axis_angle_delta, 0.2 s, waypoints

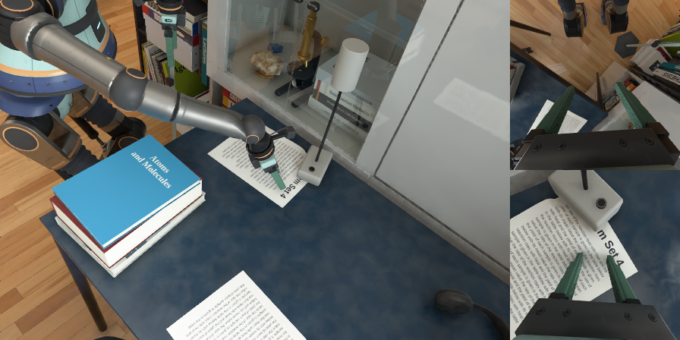R 669 -337 760, 43 11 -90, 24 -97 0, 45. L 347 -23 926, 0 0 -100, 0 100 0, 80. Camera 494 -1076 1647, 9 65 -75, 99 -2 11

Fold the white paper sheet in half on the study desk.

right position: -0.5 -0.1 -0.2; rotation: 0.31 0.10 -0.94 0.7
left position: 0.0 0.0 0.0
